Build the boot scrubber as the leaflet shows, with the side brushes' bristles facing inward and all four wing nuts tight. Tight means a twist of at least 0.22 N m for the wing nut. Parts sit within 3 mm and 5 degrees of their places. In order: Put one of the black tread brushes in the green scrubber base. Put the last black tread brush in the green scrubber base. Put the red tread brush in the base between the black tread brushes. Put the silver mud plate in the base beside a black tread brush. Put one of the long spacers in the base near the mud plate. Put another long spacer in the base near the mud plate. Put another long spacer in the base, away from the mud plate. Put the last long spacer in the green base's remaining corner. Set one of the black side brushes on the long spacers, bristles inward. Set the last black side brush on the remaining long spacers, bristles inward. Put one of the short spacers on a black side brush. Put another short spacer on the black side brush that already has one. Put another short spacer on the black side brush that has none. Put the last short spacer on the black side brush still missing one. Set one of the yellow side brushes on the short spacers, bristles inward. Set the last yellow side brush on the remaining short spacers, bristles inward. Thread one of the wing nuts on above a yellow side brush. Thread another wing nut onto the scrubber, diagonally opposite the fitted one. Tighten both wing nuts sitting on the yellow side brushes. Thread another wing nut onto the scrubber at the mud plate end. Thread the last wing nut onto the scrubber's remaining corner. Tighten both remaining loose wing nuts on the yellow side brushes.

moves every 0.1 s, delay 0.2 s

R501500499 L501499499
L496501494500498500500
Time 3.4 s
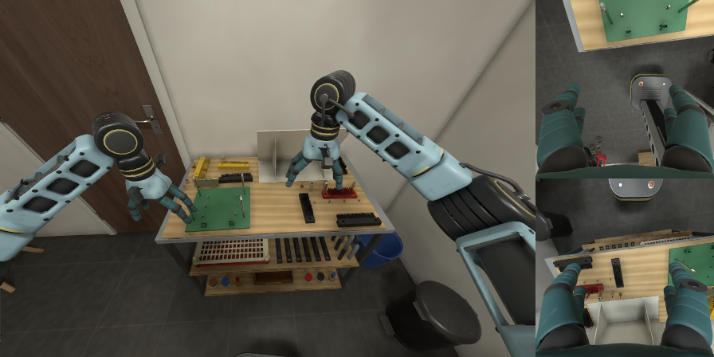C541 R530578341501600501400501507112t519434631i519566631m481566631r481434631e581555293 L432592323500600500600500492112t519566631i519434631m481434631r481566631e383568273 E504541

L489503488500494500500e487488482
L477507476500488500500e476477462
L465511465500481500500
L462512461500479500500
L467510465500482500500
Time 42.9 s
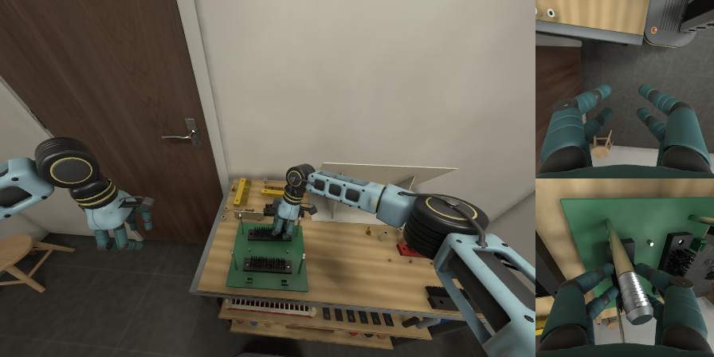C541 R509635338474595481494479402026t518479631i519521631m481517630r481483630e575566295 L417597309500600500503500400034t519525631i519475631m481475630r481525631e372551248 E504541

R500498499500500499500
hold
R501498499
R501499499
hold
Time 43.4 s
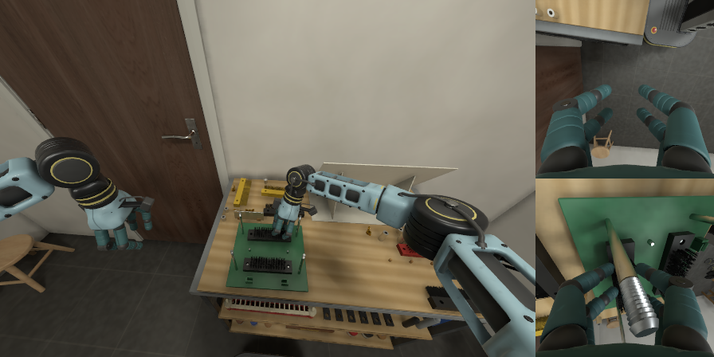C541 R509635338474595481494479402026t519479631i519521631m481517630r481483630e575567294 L417597309500600500503500400034t519525631i519475631m481475630r481525631e372551248 E504541

hold
R501502499
R501504499
R501506499
R500508499
R500509499
R501500499500500500500
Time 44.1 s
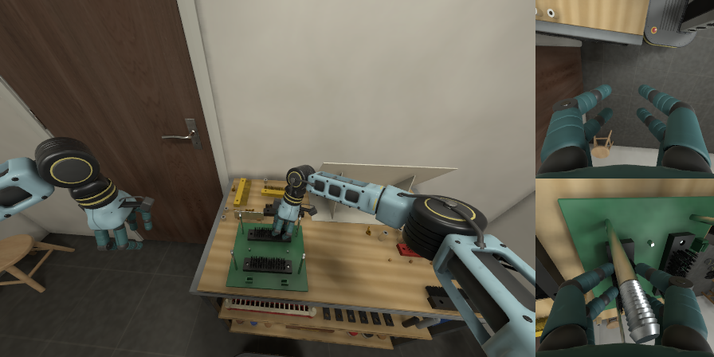C541 R509636338474595481494479402026t519479631i519521631m481517630r481483630e574567295 L417597309500600500503500400034t519525631i519475631m481475630r481525631e372551248 E504541

R500498500500500499500
hold
hold
hold
hold
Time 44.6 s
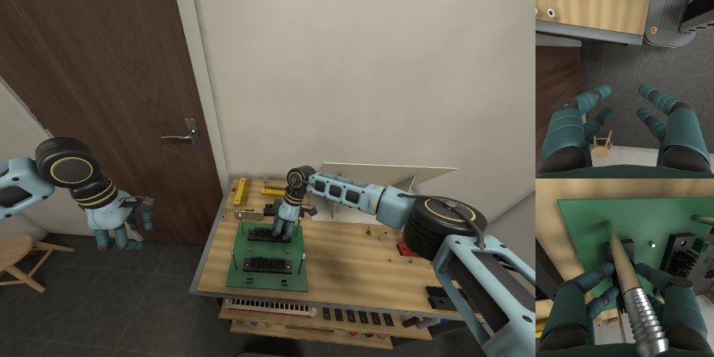C541 R509636338473594481494479402026t519480631i519521631m481517630r481483630e575567294 L417597309500600500503500400034t519525631i519475631m481475630r481525631e372551248 E504541

R500500499
R500498499500500498500
R500496499
R500493499
R500491499
R500491499
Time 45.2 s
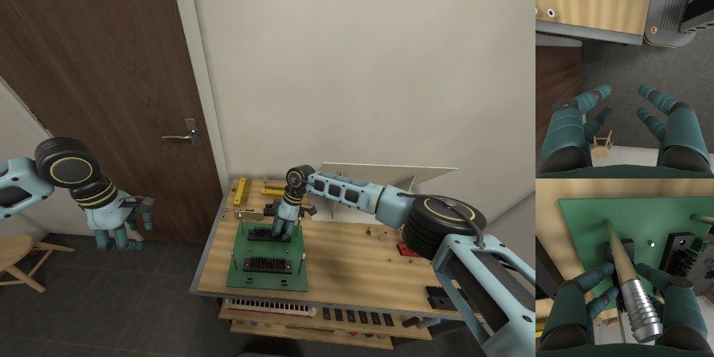C541 R509635338474595481494479402026t519480631i519521631m481517630r481483630e574567294 L417597309500600500503500400034t519525631i519475631m481475630r481525631e372551248 E504541

R500493499
R500495499
hold
hold
hold
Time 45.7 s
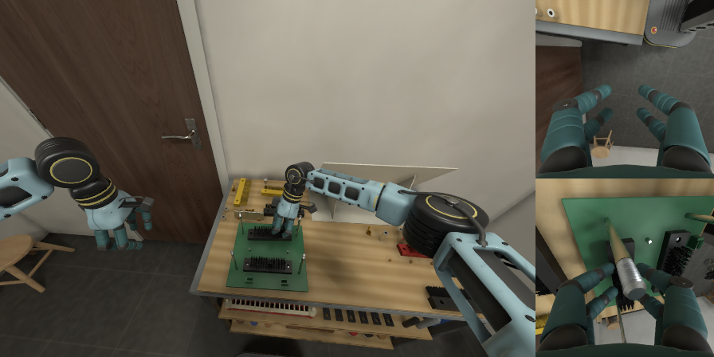C541 R509633338475595481494479402025t519479631i519521630m481516630r481482630e574565295 L417597309500600500503500400034t519525631i519475631m481475630r481525631e372551248 E504541

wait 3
R501500499
R502502499500501500500
R502505499500502500500
R502506498
R502507498
R501507498
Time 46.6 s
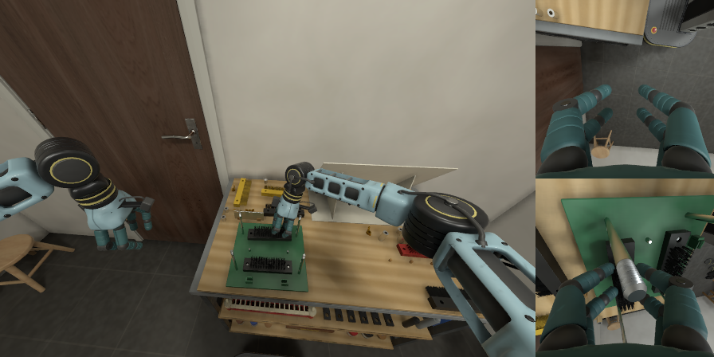C541 R509634338475595481493479403025t519479631i519521630m481516630r481482630e574565295 L417597309500600500503500400034t519525631i519475631m481475630r481525631e372551248 E504541

R501507499
R501508499
R502508499
R502507499
hold
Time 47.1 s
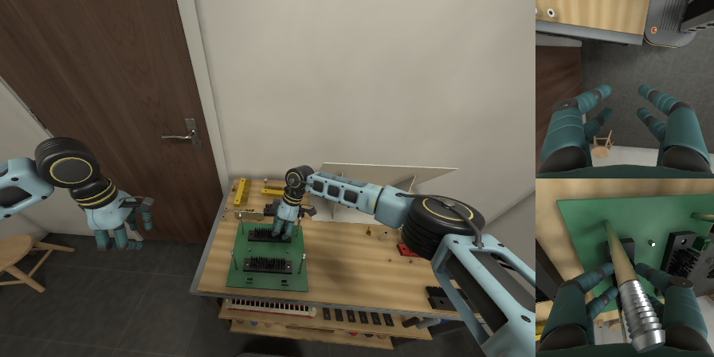C541 R509637338475595481492479403025t519479631i519521630m481516630r481482630e574567294 L417597309500600500503500400034t519525631i519475631m481475630r481525631e372551248 E504541

Rt499511496m500492497r500512496
hold
R501500499500500500500
hold
hold
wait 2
